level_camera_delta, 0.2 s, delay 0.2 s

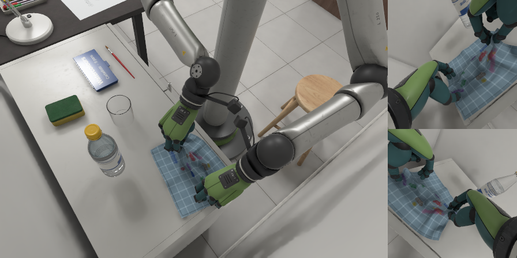R 1 644 306, -2 100 -3, -61 -3 -79, 0, tips 16 44 122, 23 56 125, 6 56 124, -10 43 56, -22 42 51. L 94 660 181, -1 100 -1, 91 1 41, 45, tips 15 -17 124, 24 -77 125, 6 -77 125, -10 -41 64, -22 -40 57. Camera 684, 6 87 48, 100 -6 0

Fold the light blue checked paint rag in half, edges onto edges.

R500500500t501506498i499495498m500497499r500500500l500500501 L497496498500500500501t500500500i500500500m500500500r500501501l500500502
